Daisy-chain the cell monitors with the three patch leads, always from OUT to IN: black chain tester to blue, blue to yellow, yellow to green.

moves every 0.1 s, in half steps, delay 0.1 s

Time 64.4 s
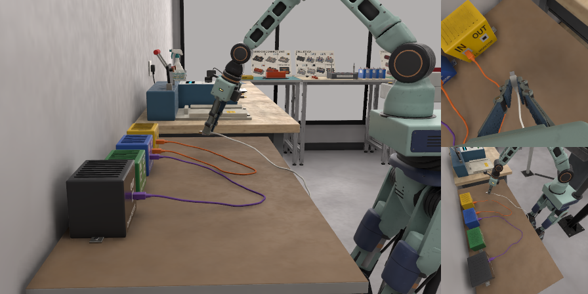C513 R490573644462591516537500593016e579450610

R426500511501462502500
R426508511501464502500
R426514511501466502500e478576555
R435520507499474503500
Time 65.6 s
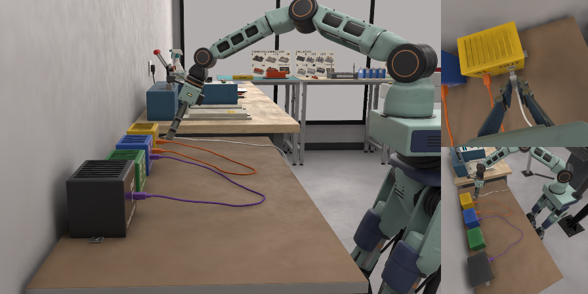C513 R459578646457590498496500600016e567480628

R498500501
hold
hold
hold
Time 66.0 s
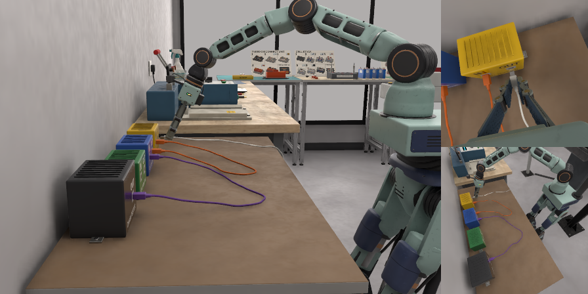C513 R458578646457590498496500600016e567480628

hold
hold
R496498500
R489498500
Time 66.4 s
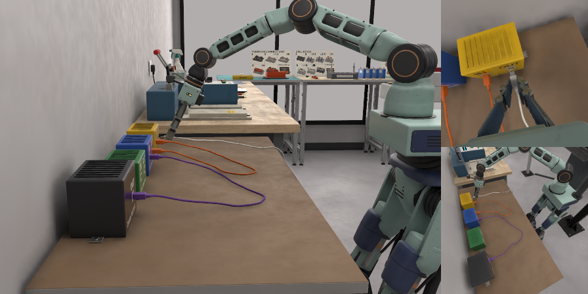C513 R458577646457590498496500600016e567481628

R487500499
R487502499
R485500500
R486500502
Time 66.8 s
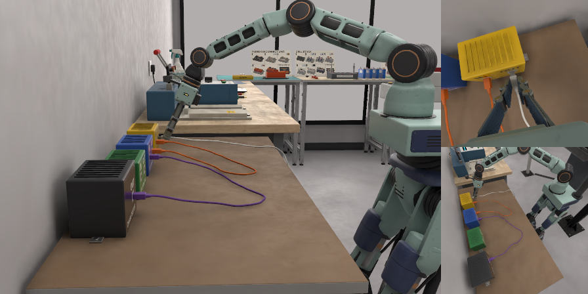C513 R456577646458591498496500600016e565483627

R489500500
hold
hold
hold
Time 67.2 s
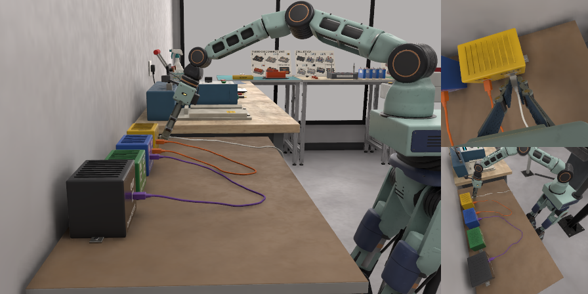C513 R455577646458591498496500600016e564484627

R489500500
R483500501
R478500501
R478500501
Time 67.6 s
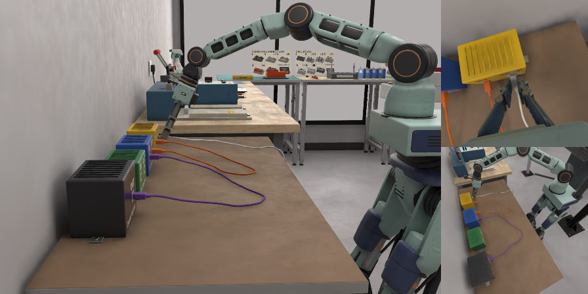C513 R454577646459591498496500600016e563486626

R483500501
hold
R494500501
R502498499
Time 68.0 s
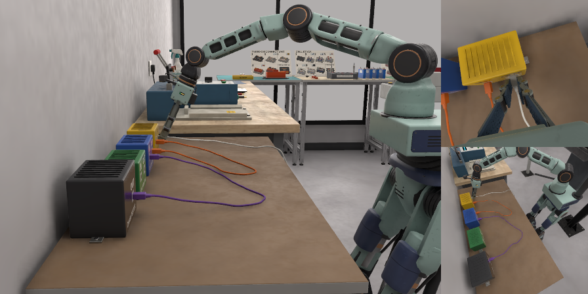C513 R453577646458591498496500600016e563486626

R503498501
hold
hold
hold
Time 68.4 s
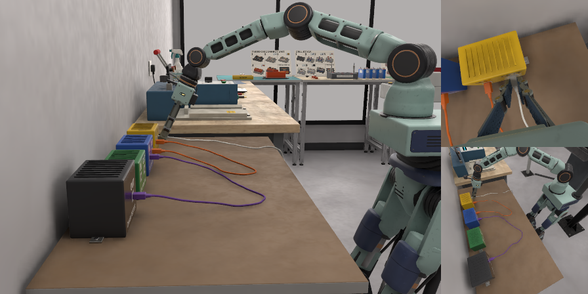C513 R453577646458591498496500600016e563485626

hold
hold
hold
hold
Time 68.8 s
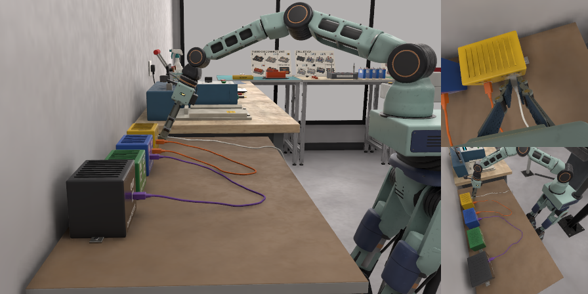C513 R453577646458591498496500600016e563485626

hold
hold
hold
hold
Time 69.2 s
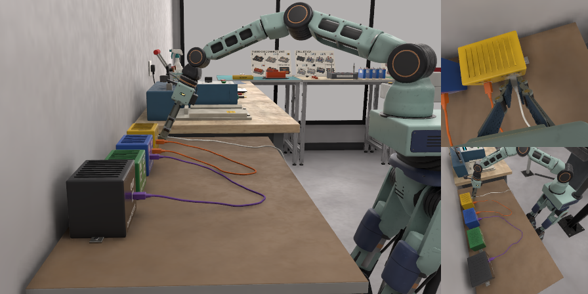C513 R453577646458591498496500600016e564485626

hold
hold
hold
hold
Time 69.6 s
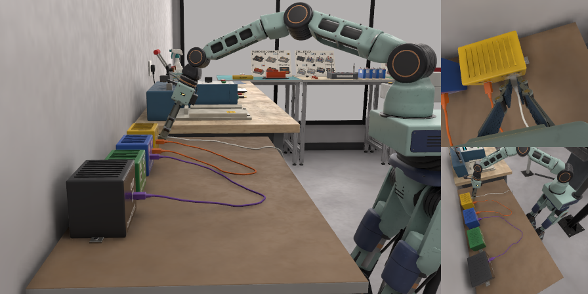C513 R453577646458591498496500600016e564485626

hold
hold
hold
hold
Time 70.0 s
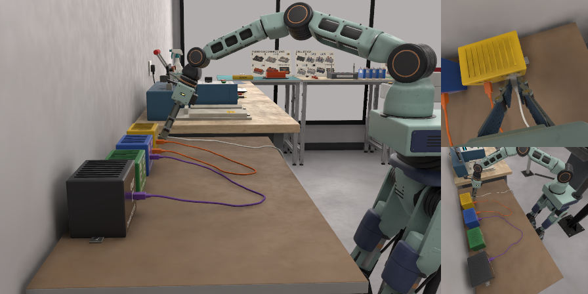C513 R453577646458591498496500600016e564485626

hold
hold
hold
hold
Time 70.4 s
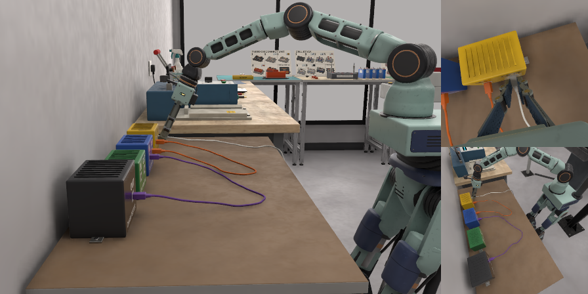C513 R453577646458591498496500600016e564485626

R503498501500500500524
hold
hold
hold
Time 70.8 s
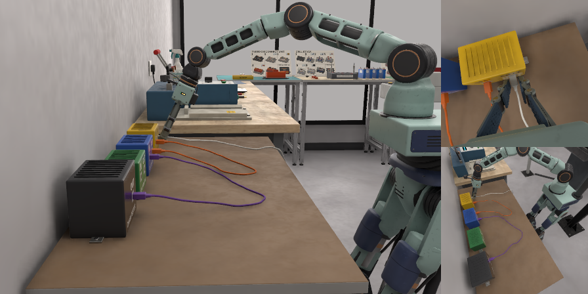C513 R454577646457591498496500600029e564485626

R499500498
hold
R504494498
R511478500500498500500
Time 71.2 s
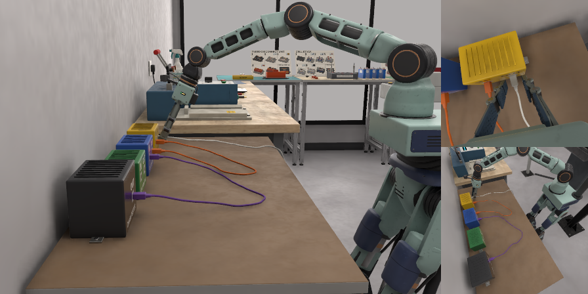C513 R454577646458591498496500600040e564485626

R522458495500496500500
R537440484500492500500
R548438464500486500500
R553454437499480498500
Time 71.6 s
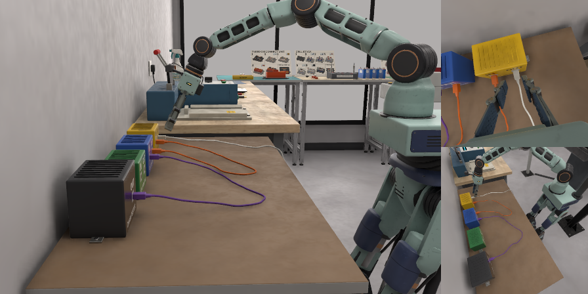C513 R461565642457590496489499599040e572471627

R551476417499478498500
R546488406499476498500
R544492402499474498500
R548492405499476498500
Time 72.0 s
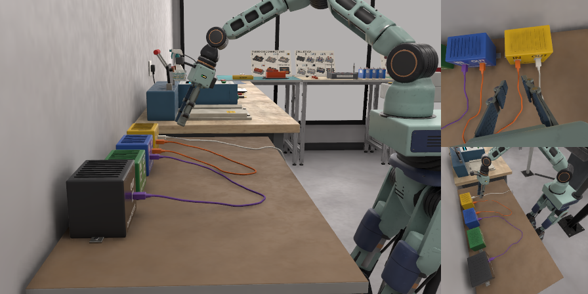C513 R471561625458590490474499597040e578462625

R549492407499476498500e526468491
R544490402499476498500e522474490
R542490401499476498500e518476486
R541490399497476499500e514476483
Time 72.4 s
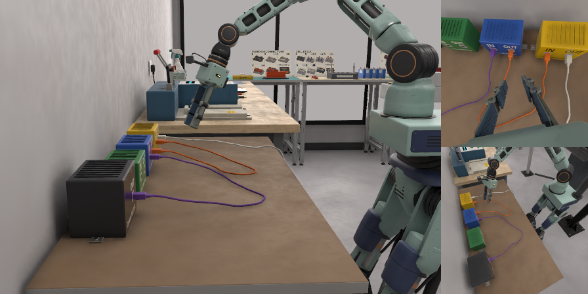C513 R482559601462591482455499590040e585452621

R544488400497476499500
R544490400499476498500
R544492400499474498500
R541496399499476498500
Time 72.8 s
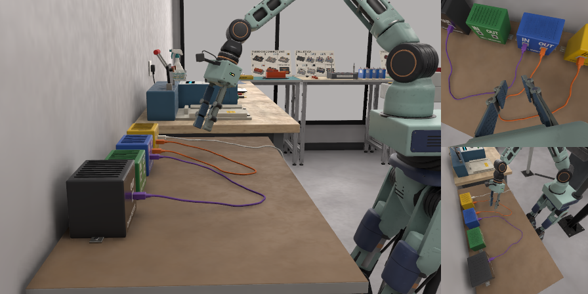C513 R490557582465591476442499581040e587448617

R541496399499476498500
R544492400499476498500
R544490406498476501500
R544490406498476501500
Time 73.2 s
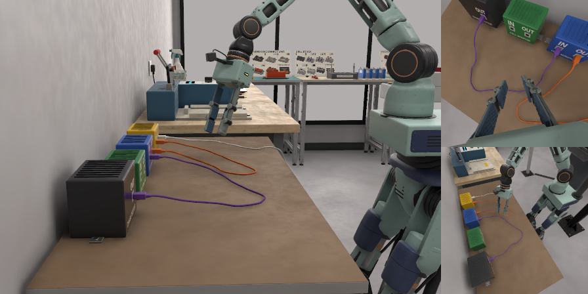C513 R500556560471591470428499569040e587444611

R545492404499476498500
R547490403499476498500
R548488405500476500500
R547488403500476500500e489500479
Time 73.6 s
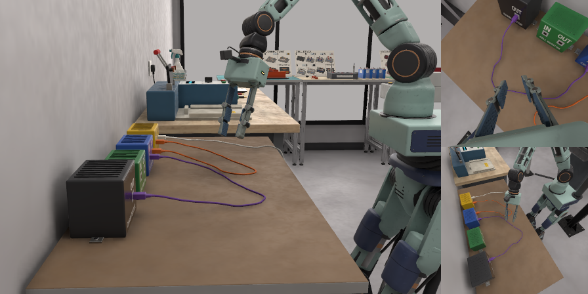C513 R510553539476591465417499555040e587441604

R544490402499476498500e481504478
R539494404497476499500
R537496405498474501500
R542496405500476500500
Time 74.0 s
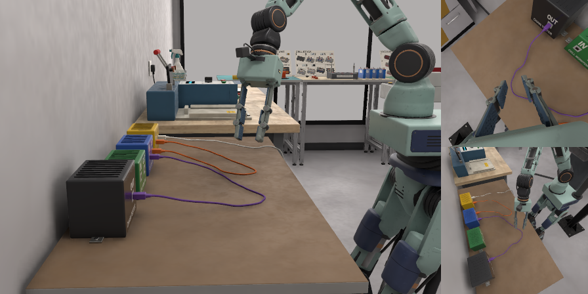C513 R519552517483591461408500539040e584441598

R545494404499476498500
R544494406499476498500
R545494408498476501500
R544494406498476501500
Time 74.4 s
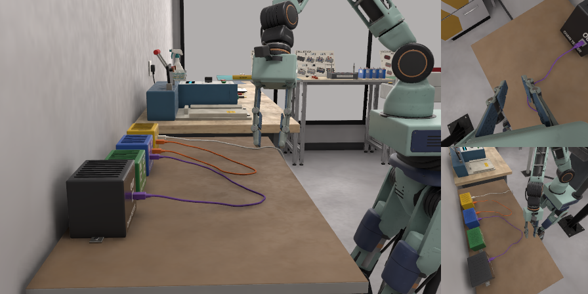C513 R529550496491591459402500521040e579443589

R545492404498476501500
R546494406500476500500
R549500407500478500500
R545512408498480501500
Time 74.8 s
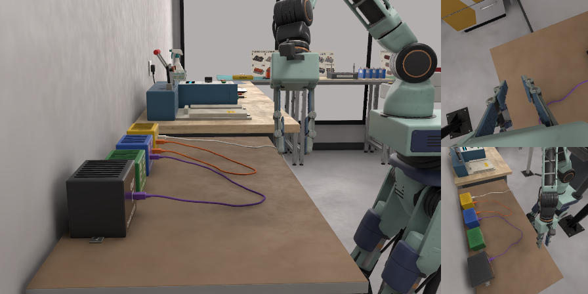C513 R541549473499591459400500501040e573447574

R538524418498482501500
R528530440499486498500
R518528462498492501500
R510520483498496501500
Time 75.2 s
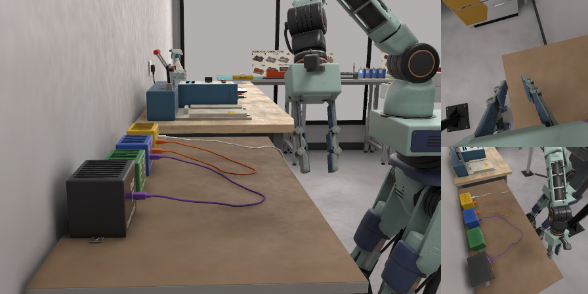C513 R547555459504591459400500491040e568452565

R508510494
R504506498
hold
R500500500
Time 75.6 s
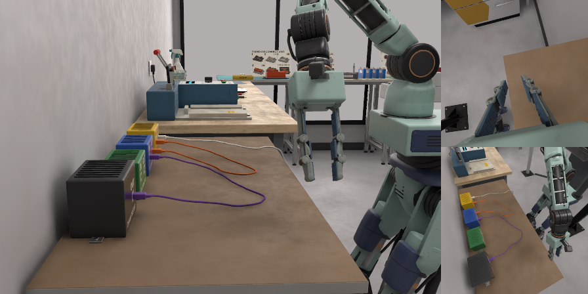C513 R548557458504591458401500490040e567453562

R500500500
hold
hold
hold
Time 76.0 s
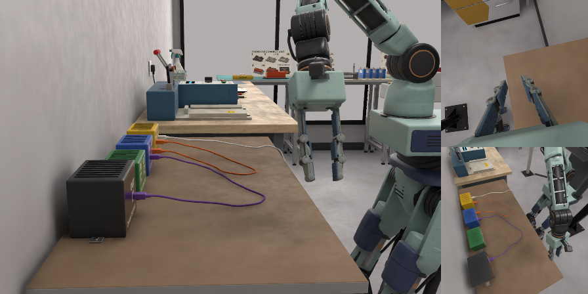C513 R548557458504591458401500490040e567453562

hold
hold
hold
hold
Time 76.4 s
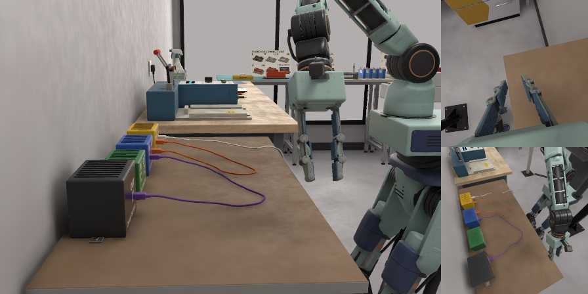C513 R548557458504591458401500490040e567453562

hold
hold
hold
hold
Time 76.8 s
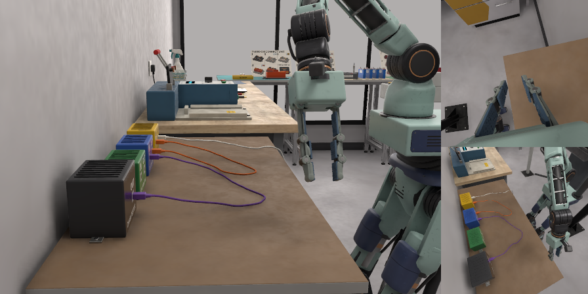C513 R548557458504591458401500490040e567453562

hold
hold
hold
hold
